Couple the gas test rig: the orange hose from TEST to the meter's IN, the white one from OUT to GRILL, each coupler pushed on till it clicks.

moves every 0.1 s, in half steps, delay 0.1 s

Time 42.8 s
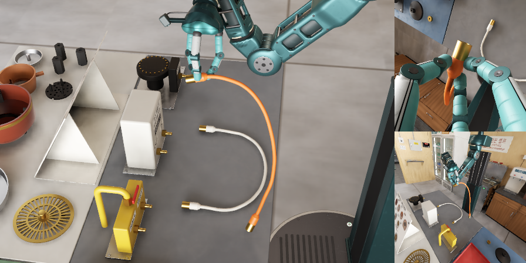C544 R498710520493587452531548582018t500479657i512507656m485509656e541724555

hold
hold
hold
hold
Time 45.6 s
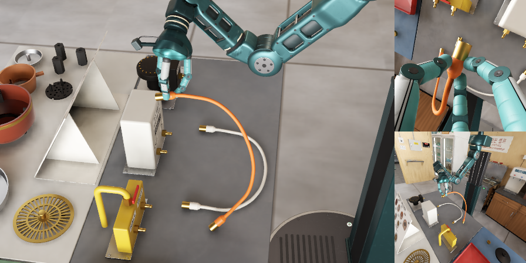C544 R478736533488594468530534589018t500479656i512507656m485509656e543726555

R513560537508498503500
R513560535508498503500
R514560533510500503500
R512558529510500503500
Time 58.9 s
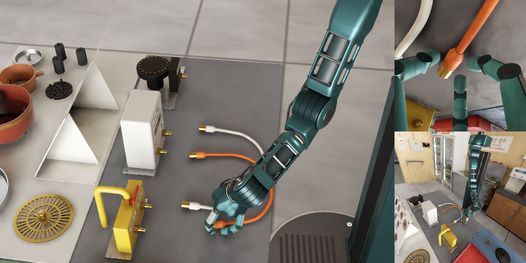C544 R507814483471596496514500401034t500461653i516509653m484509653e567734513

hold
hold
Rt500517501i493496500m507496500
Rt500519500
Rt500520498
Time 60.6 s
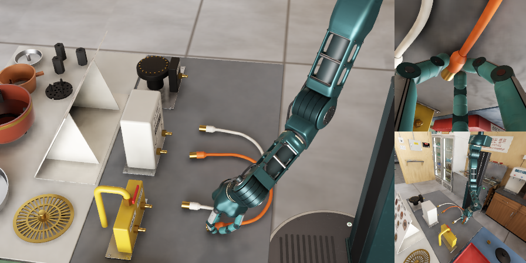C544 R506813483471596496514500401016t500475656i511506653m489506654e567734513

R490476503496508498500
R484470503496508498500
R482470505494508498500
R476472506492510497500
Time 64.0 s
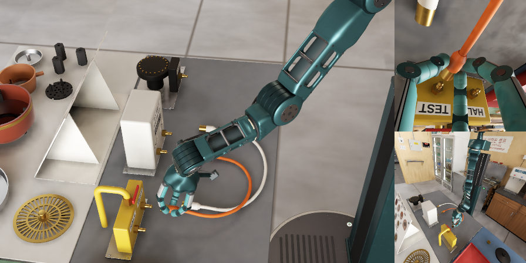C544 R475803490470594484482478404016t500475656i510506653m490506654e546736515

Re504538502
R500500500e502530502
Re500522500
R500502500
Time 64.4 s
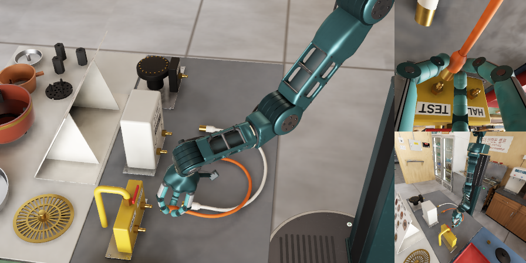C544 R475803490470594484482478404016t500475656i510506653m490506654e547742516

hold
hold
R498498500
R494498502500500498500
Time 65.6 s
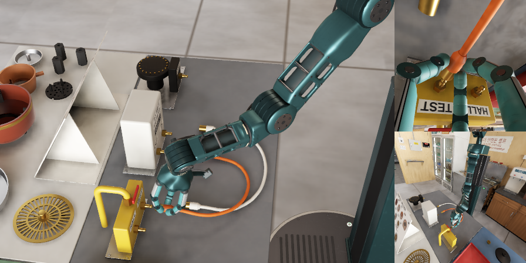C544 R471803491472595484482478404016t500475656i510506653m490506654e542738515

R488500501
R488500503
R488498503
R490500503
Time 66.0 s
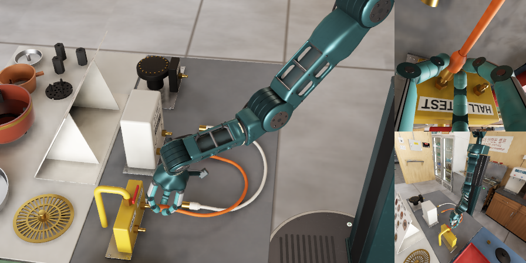C544 R468803492472595484482478404016t500475656i510506653m490506654e539736514

R488500501
R486500501
R484500503
R486500503
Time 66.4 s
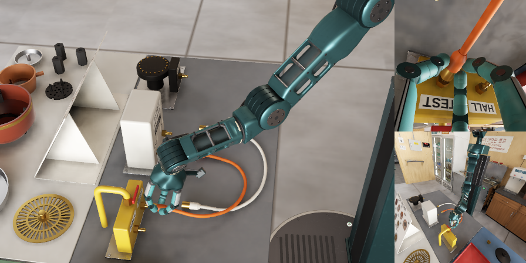C544 R466803492472595484482479404015t500475656i510506653m490506654e537733514

hold
hold
R494500500
hold
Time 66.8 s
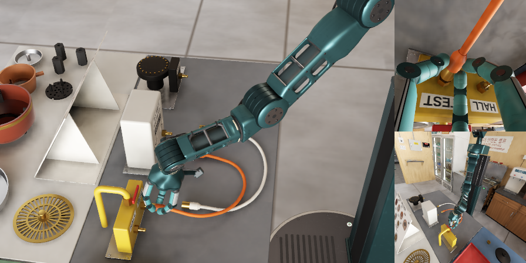C544 R466803492472595484482479404015t500475656i510506653m490506654e536732514

hold
R492500503
R486500503
R484500503
R484500503i498499499m501499498
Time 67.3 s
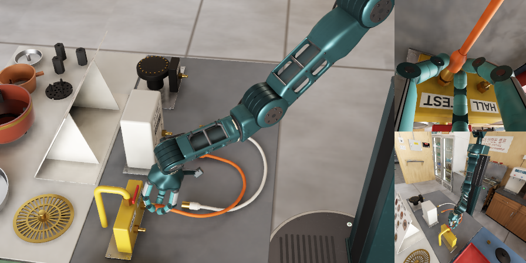C544 R465803492473595484482479404015t500475656i510506653m490505653e535731513

R484500503i497498498m502499497
R482500503
R480500503i494497496m504498496
R480498503i492496496m505497497
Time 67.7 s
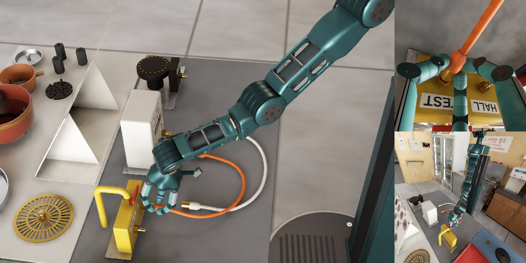C544 R465803492473595484482479404016t500475656i511506653m490506652e534729513

R480498503i491495495m507496497
hold
R478498504
hold
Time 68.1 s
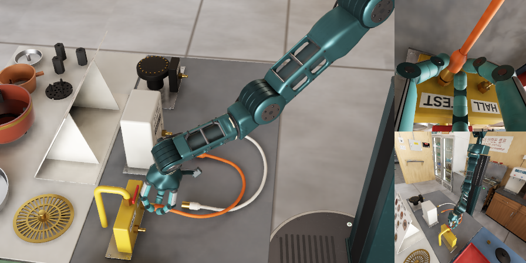C544 R464803492473595484482479404016t500475656i510506653m490506653e533728513

hold
R482500503
hold
hold
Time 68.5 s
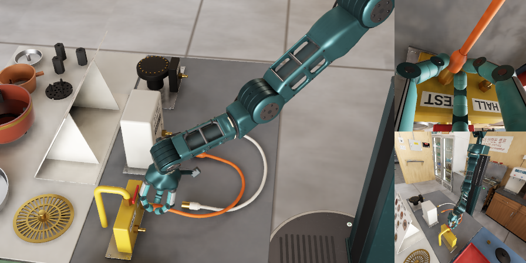C544 R464803492473595484482479404016t500475656i510506653m490506653e533727513

hold
R484500503
R488500503
R490500503
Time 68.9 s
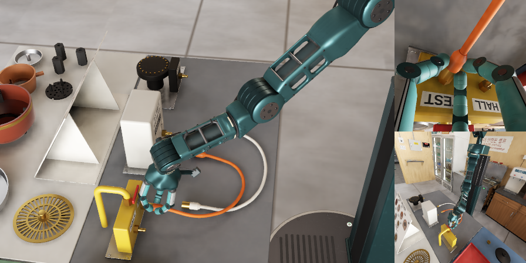C544 R464803492473595484482479404016t500475656i510506652m490506653e533728513

R494500502
R496500502
hold
R496500502
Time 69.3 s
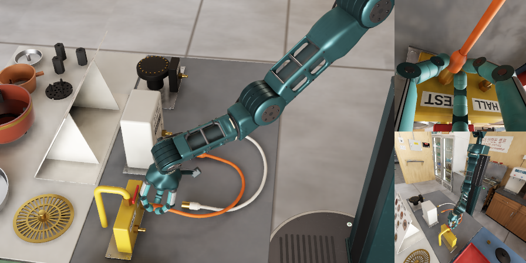C544 R464803492472595484482479404016t500475656i510506652m490506653e534730513

R498500502
hold
hold
hold
hold
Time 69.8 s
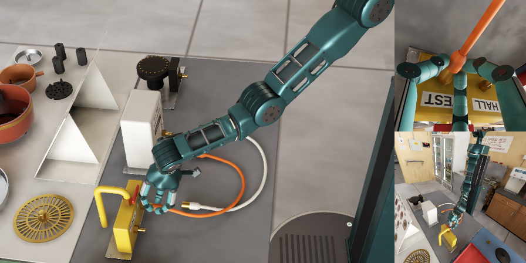C544 R464803492472595484482479404016t500475656i510506652m490506653e535731513

hold
R500500500
R504500500
R506500500
R508500499
Ri498499500m503498499
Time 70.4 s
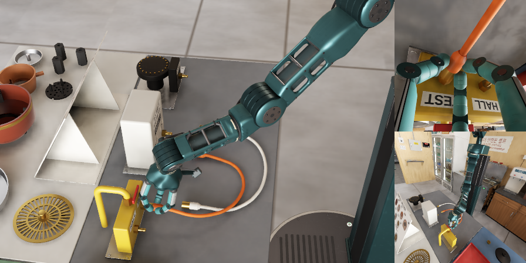C544 R464803492472595484482478404016t500475656i510506652m489506653e536732514

R508500499500500500500i497498500m505497498
Ri495497500m506496497
Ri494497499m508495496
Ri493496498m509495495
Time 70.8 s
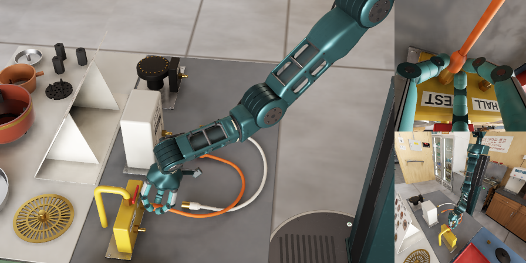C544 R464803492471594484482478404016t500475656i510506654m489506654e536733514

Ri492495496m511494493
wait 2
Rt500490499i507504499m500500498
Rt500488497i509505500m500500497
Rt500490496i509505499m499500497
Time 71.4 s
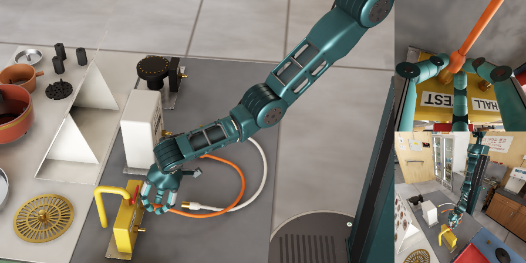C544 R465803492471594484482478404022t500470655i513508653m490506652e537733514

Rt500486497i506503499
Rt500486500i498499499m501499499
Rt500490502i495497500m501499501
Rm501499502
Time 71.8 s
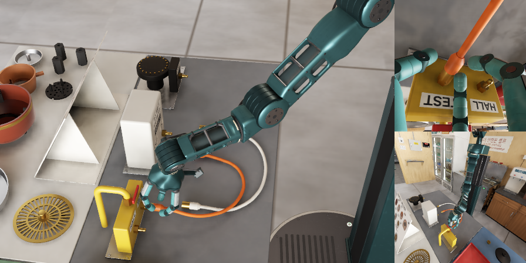C544 R465803492471594484482478404035t500454654i516509652m489506651e537733514

Rt500500502i496498500m504498502
Rt500501501m504498502
Rm503498502
Rm502499501
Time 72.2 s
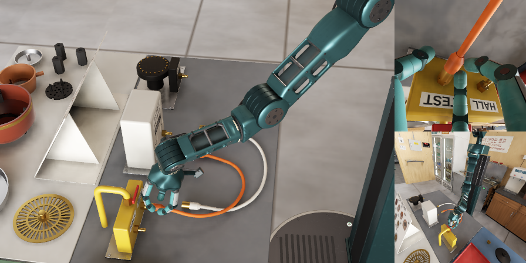C544 R465803492471594484482478404030t500454655i512507652m491505654e537733514

Rm500500499
Rm497502498
R502498500m491505500
R504490498m491505499
R508480497m493504499
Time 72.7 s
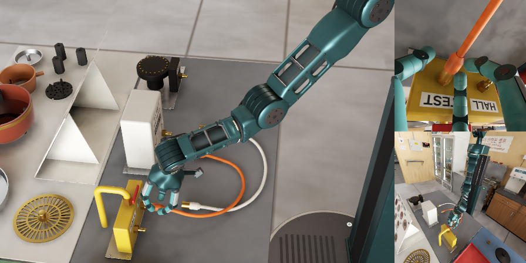C544 R466802492471594484482478404035t500454655i512507652m485508653e537733514

R512476499t500503499m502499499
R518476505t500505498m505497500
R521478512t500505498m506497500
R526484526t500504498
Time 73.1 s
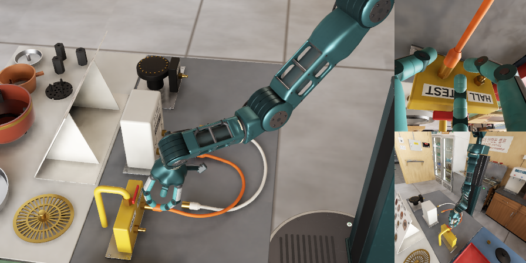C544 R469797493471594484482478404031t500458654i512507652m487507653e541738516

R527488540502500500500
R530496550504496504500m501499500
R528502552509494507500t500501500
R528508552513494507500
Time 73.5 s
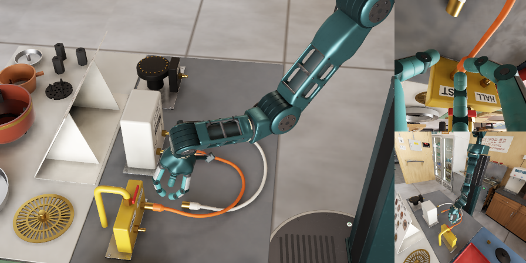C544 R475796502469594486485481403028t500461653i512507652m489506652e549746521

R526510552514496503500
R524514556514498501500
R524516558516500501500
R524516558516500499500
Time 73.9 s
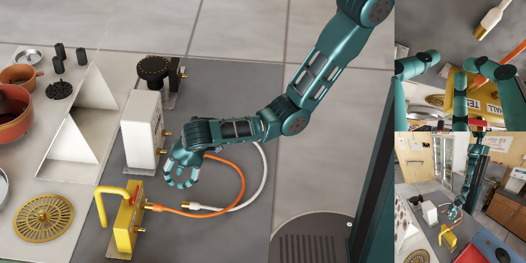C544 R480798514468595495487491401027t500461653i512507652m489506652e556752526

R522514557514502499500
R522514557512502499500
R522512557510502501500
R522512557506504500500
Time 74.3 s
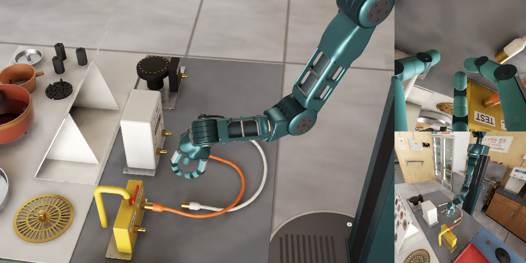C544 R485801526468595504486499401027t500461653i512507652m489506652e561755530

R522510559502508498500
R520510559500508498500
R520508557500508498500
R518508553500508498500
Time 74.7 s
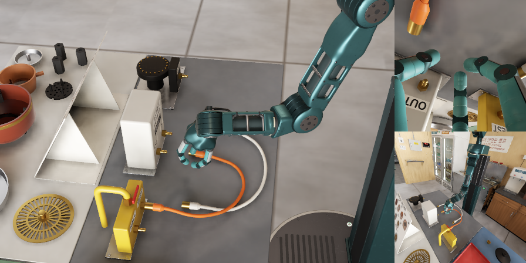C544 R489803538470595506481500402027t500461653i512507652m489506652e566758535

R514506549500508498500
R511506545500506498500
R511504539502506500500
R510504533502506500500
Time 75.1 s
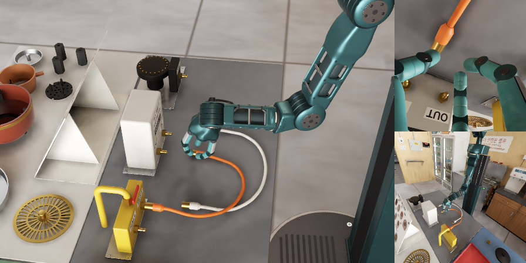C544 R492804547471595507477500403027t500461653i512507652m489506652e569759538

R508504527
R506502522500502498500
R503500516500502498500
R501500510
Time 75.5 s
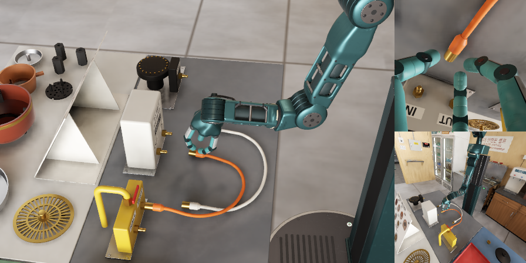C544 R493805552472596508474500403027t500461653i512507652m489506652e570759540

hold
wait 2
R500502498
R500506496500500502500
R500510494
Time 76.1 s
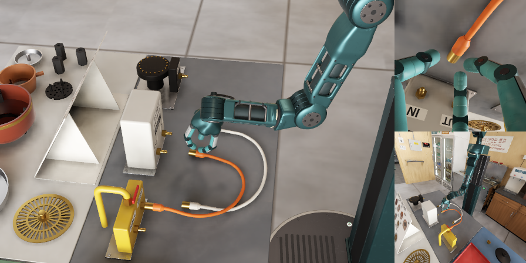C544 R493805552472596508474500403027t500461653i512507652m489506652e570759540

R500516494500502502500
R500518494500502502500
R500522494500502502500
R500522496
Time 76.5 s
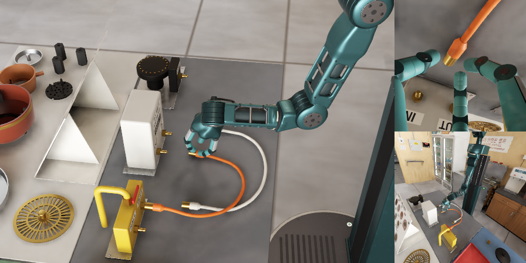C544 R493808551471595508473500404027t500461653i512507652m489506652e570760540

R500522500500500502500
R500520502
R500518500
R500514500
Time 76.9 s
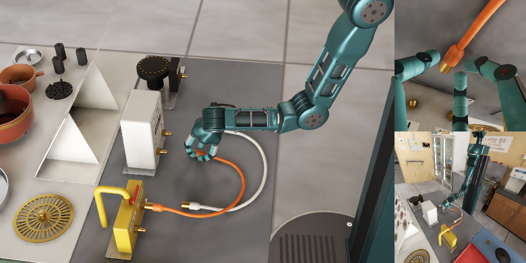C544 R493813551470595508473500404027t500461653i512507652m489506652e571760540

R500510500
R500506500
hold
hold
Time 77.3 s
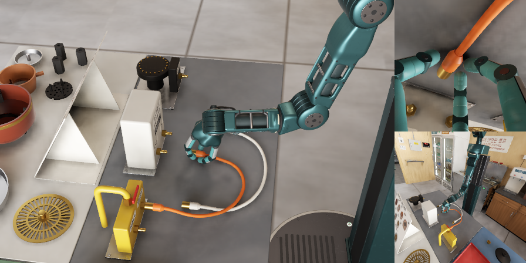C544 R493815551470595508473500404027t500461653i512507652m489506652e571760540

hold
Rt500517501i498499500
Rt500519500
Rt500520498
Rt500523494
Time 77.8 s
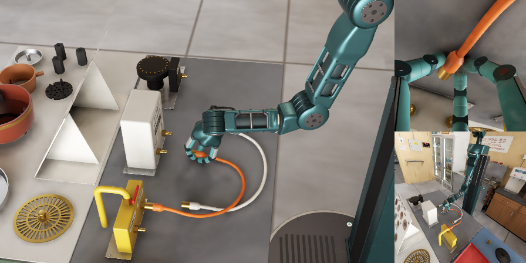C544 R493815551470595508473500404019t500474654i512507653m489506652e571760540

Rt500523494i497498499
Rt500523494i495497498m502499500
Rt500525491i494496497m503498500
Ri492496496m504498499
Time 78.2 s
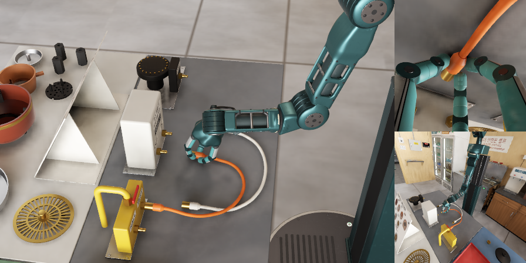C544 R493814551470595509473500404018t500476656i512507653m488507653e571760540

Ri491495495m505497498
hold
hold
R500496500
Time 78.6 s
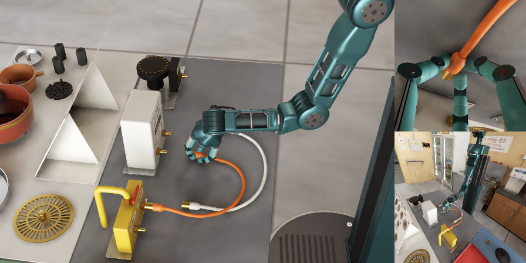C544 R493814551469595509473500404018t500476656i512507653m488507654e571760540

R500490502
R498482504
R496476506498498500500
R495470510498496500500
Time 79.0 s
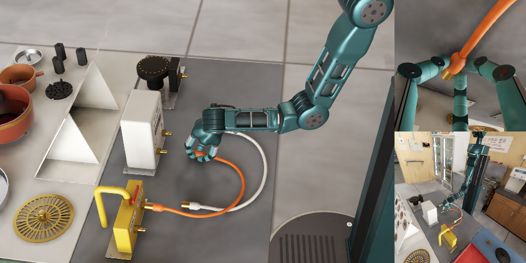C544 R493812551470595508473500404018t500476656i512507653m488507654e571760540

R493472515498496500500
R491476517500494500500
R487480519500494500500
R484482525500494500500
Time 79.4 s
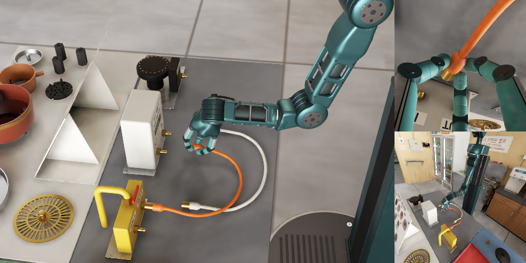C544 R491807554469595506477499403018t500476656i512507653m488507654e570760541

R480484528500494500500
R480488528
R482494523500496500500
R485496519500496500500
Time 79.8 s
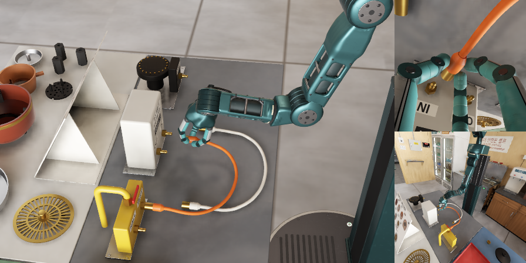C544 R487804559469595505480499402018t500476656i512507653m488507654e567759543

R489498515
R495498508
hold
hold
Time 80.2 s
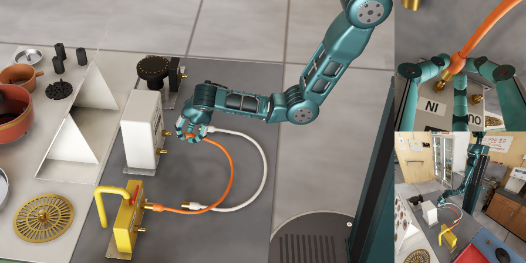C544 R485804562469595504481499402018t500476656i512507653m488507654e565758543

hold
R498500500
R492500501502498500500
R488500501
R488500501
